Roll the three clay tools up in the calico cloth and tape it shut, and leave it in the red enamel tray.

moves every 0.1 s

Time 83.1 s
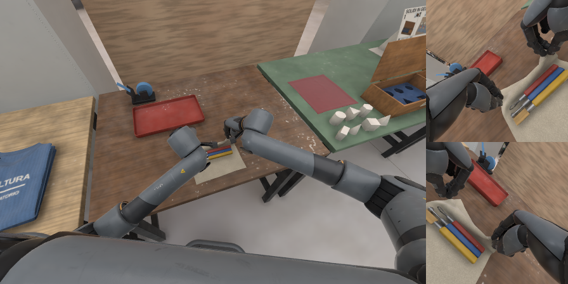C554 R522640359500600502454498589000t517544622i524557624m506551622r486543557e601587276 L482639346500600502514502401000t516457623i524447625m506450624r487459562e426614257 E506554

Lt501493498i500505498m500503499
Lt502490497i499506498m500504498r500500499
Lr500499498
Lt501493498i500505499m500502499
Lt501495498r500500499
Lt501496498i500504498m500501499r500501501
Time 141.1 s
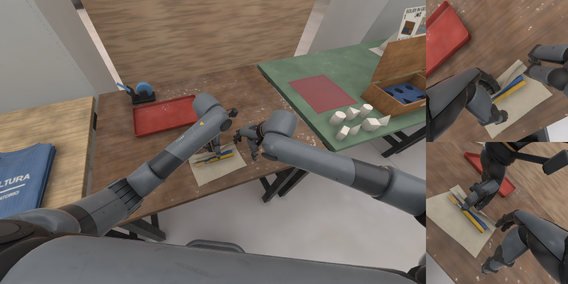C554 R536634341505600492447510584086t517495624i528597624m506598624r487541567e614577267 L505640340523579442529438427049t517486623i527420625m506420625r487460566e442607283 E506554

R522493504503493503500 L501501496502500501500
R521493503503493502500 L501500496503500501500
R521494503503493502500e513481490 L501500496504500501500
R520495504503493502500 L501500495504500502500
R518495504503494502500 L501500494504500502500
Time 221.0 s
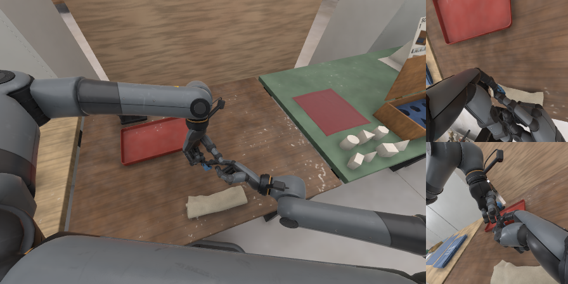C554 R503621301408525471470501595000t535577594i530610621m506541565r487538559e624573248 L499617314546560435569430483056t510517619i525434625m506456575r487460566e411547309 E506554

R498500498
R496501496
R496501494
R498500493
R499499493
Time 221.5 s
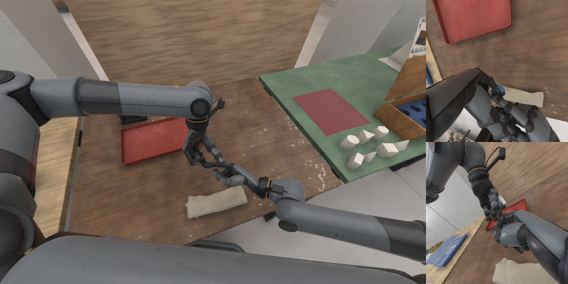C554 R502621298408525471470501595000t535577594i530610621m506541565r487538559e623575246 L499617314546560435569430483056t510517619i525434625m506456575r487460566e411547309 E506554

R500500493
hold
hold
hold
R501503497i500499500
R502506494
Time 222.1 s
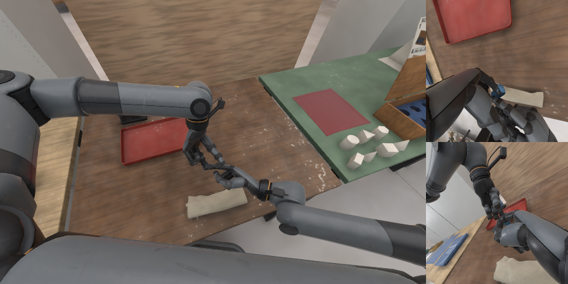C554 R502622297408525471470501595000t535577594i530610621m506541565r487538559e624576244 L499617314546560435569430483056t510517619i525434625m506456575r487460566e411547309 E506554

R502508493
R502510493
R504511495
R505511496
R506510498
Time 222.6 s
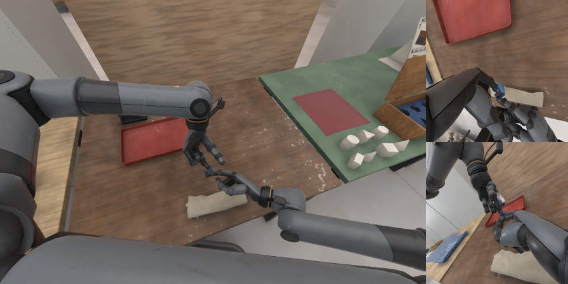C554 R504627293408525471470501595000t535577594i529610621m506541565r487538559e624575244 L499617314546560435569430483056t510517619i525434625m506456575r487460566e411547309 E506554

R506510499
R506510499
R505509499
R502506499
Ri500501500
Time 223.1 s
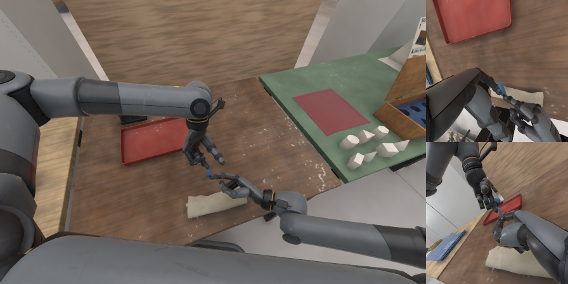C554 R507632293408525471470501595000t535577594i530610621m506541565r487538559e624575246 L499617314546560435569430483056t510517619i525433625m506456575r487460566e411547309 E506554

Ri500501500
Ri500499500
Ri500499500
hold
L499499501
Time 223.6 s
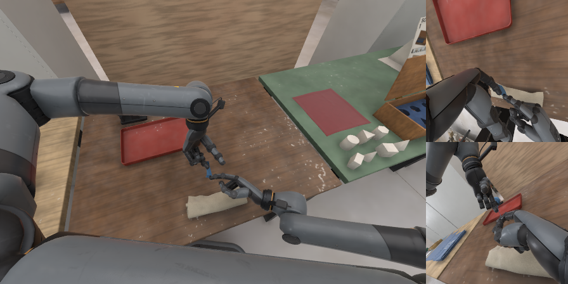C554 R507632293408525471470501595000t535577594i530610620m506541565r487538559e624575246 L499617314546560435569430483056t510517619i525433625m506456575r487460566e411547309 E506554

L498497503
L497496504
L497496504
Ri500499501 L498496504
L498496505
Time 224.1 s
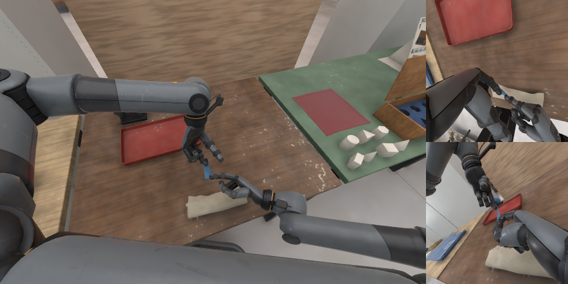C554 R507632293408525471470501595000t535577594i530611620m506541565r487538559e624575246 L498615316546560435569430483056t510517619i525433625m506456575r487460566e411546309 E506554

Ri500498501 L497495505
L497494505
L497493505
L496493506
Ri500501500 L495493506
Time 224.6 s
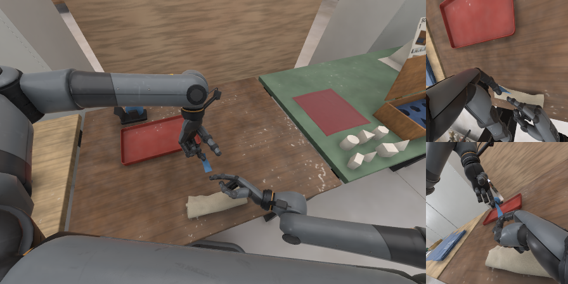C554 R507632293408525471470501595000t535577594i529609621m506541565r487538559e624575246 L496612319546560435569429483056t510517619i525434625m506456575r487460566e410545309 E506554

L495494506
L497496504
hold
hold
hold
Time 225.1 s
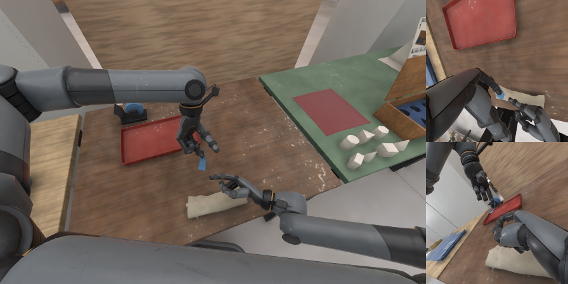C554 R507632293408525471470501595000t535577594i530610621m506541565r487538559e624575246 L495610320546560435569430483056t510517619i525434625m506456575r487460566e409544308 E506554

hold
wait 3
Rt500499503m500500501
Rt499485516i500499501m500498512
Rt494460529i500497502m500510540r500500502
Rt488424527i500496502m500542556r500501505
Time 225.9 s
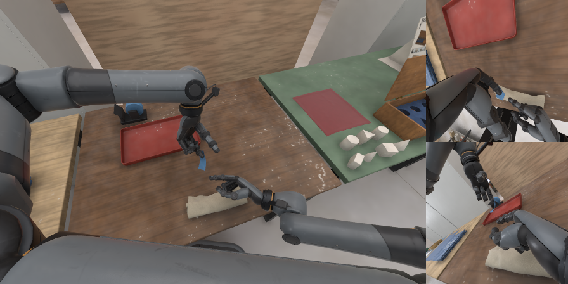C554 R507632293408525471470501595000t534564608i529610622m506538578r487538560e624575246 L495610320546560435569430483056t510517619i525434625m506456575r487460566e409544308 E506554

Rt486430516m500565547
Rt487449502m500558523r500501504
Rt491473495m500531504r500502504
Rm500512498
Rm500505499
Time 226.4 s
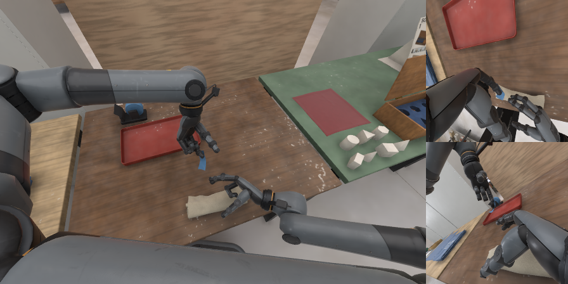C554 R507632293408525471470501595096t517489622i529606623m506605625r487540567e624575246 L495610320546560435569430483056t510517619i525434625m506456575r487460566e409544308 E506554

hold
hold
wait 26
R502499500501500496500t500512502i499490502m500494500 L499503501t507483505i500502500
R504498500502500492500t500518502i498484502m500489500 L499507502t507477505
R504497500503500490500i499485501m500488500 L499508502
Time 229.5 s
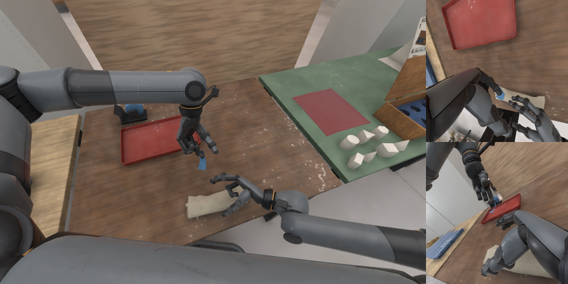C554 R508632293409531471470501595087t517496623i528598625m506602625r487540567e624574243 L495612321546560435569430483044t515505623i525435625m506456575r487460566e410545308 E506554

R504498500504501489500t500505500i499491500m500488500 L499508502t502486501
R505498500504501488500t500503500m500495500 L500509502t500491500
R505498500504501487500t500501500m500495500 L500510501t500492500
R505499500504501487500t500504500m500500499r500500499 L500511501t500492500
R504499500504501486500t500508500i500498500m500498500r500500498 L499511501t500490500
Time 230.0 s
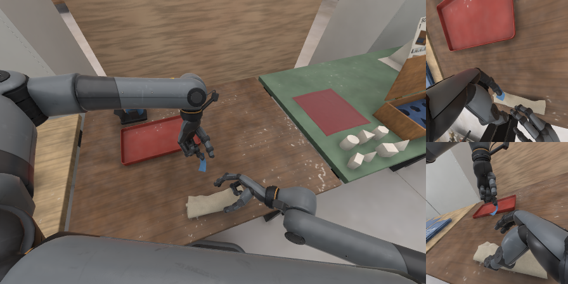C554 R511632293418552475472502596068t517505624i527589625m506591624r487540567e623579228 L494617322546560435569430483026t517488624i525436625m506456575r487460566e410547309 E506554

R504500500504501486500t499500500i500501500r500500499 L500511501t500488500
R505500500504501486500t500498500i500500499m500497501 L500511501t500487500
R504501500504501485500m500498500r500500501 L500511502t500493499i499509498m500500499
R504503500505501485500 L500511502i500499500m500501500
R503503501505501485500i500500501e496506502 L500512501t500497499i500498500m500501500
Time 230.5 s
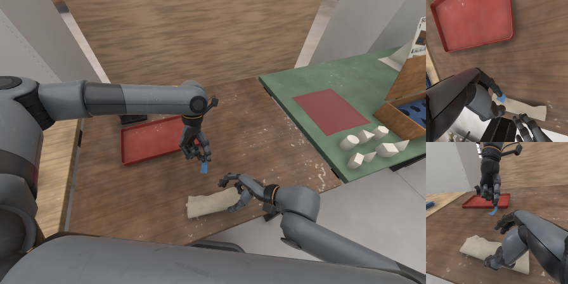C554 R514633294436575482474501597067t517505624i527588624m506588625r487540566e619585220 L494623323546560435569430483009t517474624i525440624m506456574r487460566e411550309 E506554

R501504501504501484500i500500501e506493523 L500512501t500498500m500500501
R500504501504500484500e512484540 L500512502
R501505501504500485500e512481548 L500513502m500499500
R501506501505501485500e508482549 L500513501
R501505501505501485500e501488544 L501511500
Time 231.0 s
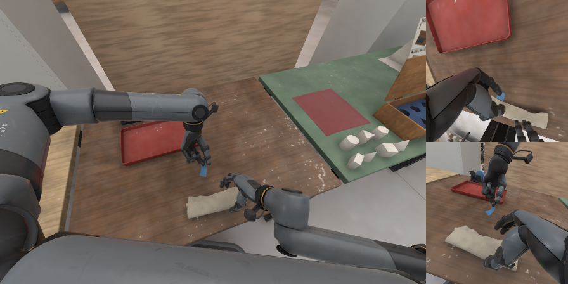C554 R515637294461591490476501597067t517505624i527588625m506588624r487540567e623579240 L494630323546560434569430483010t517472624i525435625m506456575r487460566e413554309 E506554

R501506500504501485500e494501532 L501510500
R500506500504500486500 L500510501
R498505500504500486500 L500510501
R498506500504501486500 L500511501
R498506500503501486500 L500511500
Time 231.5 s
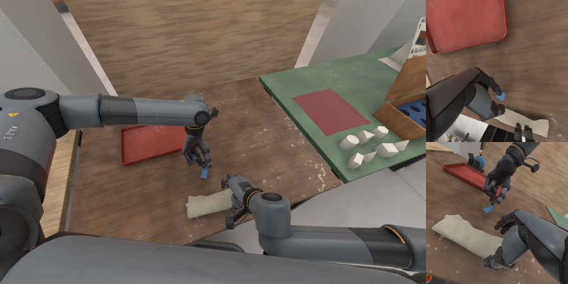C554 R516640295487599498478499598067t517505624i527588625m506588624r487540567e617584252 L495636324546560435569430483010t517472624i525435625m506456575r487460566e414557310 E506554

R498505500503500488500 L500510500
R499505499502500492500 L500509500
R499505499501500495500 L500508499
R500505499 L501508499
R501505499 L501507500
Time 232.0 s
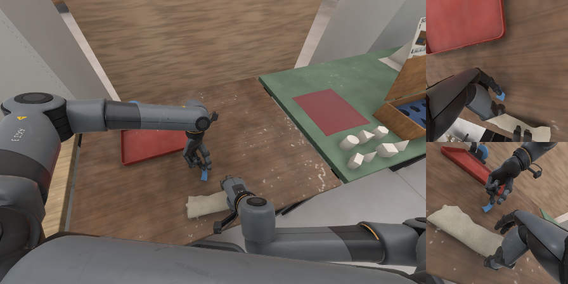C554 R517643295500600502478499598067t517505624i527588625m506588624r487540567e612590255 L495641324546560435569430483010t517472624i525435625m506456575r487460566e416559310 E506554

R501503500 L500504500
R500501500
hold
hold
R500504500 L500501500
R500508501e499500501 L500502500
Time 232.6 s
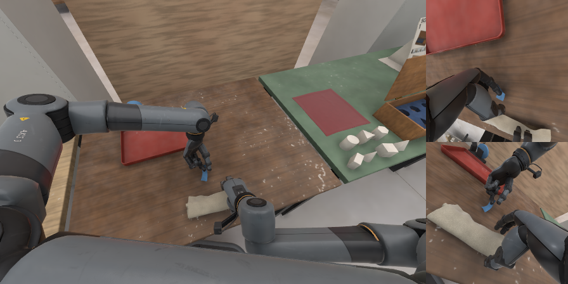C554 R517645295500600501478499598067t517505624i527588625m506588624r487540567e612590255 L495642324546560435569430483010t517472624i525435625m506456575r487460566e416560310 E506554

R500509501e499500502 L500502500
R500509500e499501500 L500502500
R500508499e499502499 L500502500
R499507499e498502499 L500502500
R499506500 L501502500
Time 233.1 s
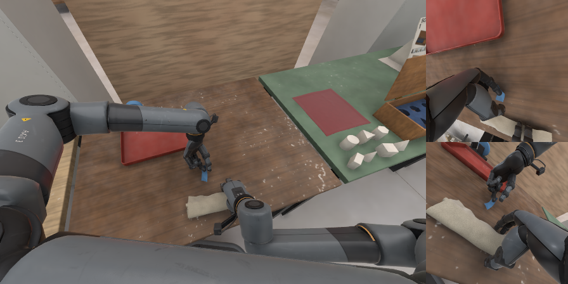C554 R517649295500600501478499598067t517505624i527588625m506588624r487540567e611591255 L495643324546560435569430483010t517472624i525435625m506456575r487460566e416561310 E506554

R500504500 L501502500
hold
R500501501
hold
R500500500 L500500500
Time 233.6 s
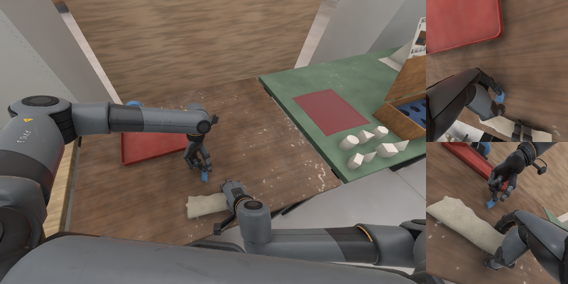C554 R516651295500600501478499598067t517505624i527588625m506588624r487540567e611591255 L495644324546560435569430483010t517472624i525435625m506456575r487460566e416561310 E506554

Rt500502500i500499500m500497500
Rt500504500i500497500m500495500 Li500501500
Rm500495500
Rt500504500i500497500m500495500
Rt500504500i500496500m500495500
Rt500504500i500496500m500495500 Li500499500
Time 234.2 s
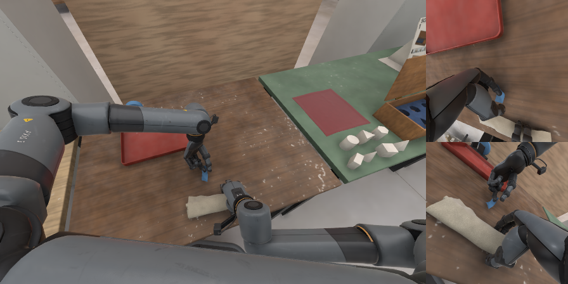C554 R517651295500600501478499598057t517510624i527585625m506582625r487540567e611591255 L495644324546560435569430483010t517472624i525436625m506456575r487460566e416561310 E506554

Rt500504500i500496500m500495500
Rt500504500i500496500m500495500
Rt500504500i500495500m500495500
Rt500504500i500495500m500495500
Rt500504500i500495500m500495500
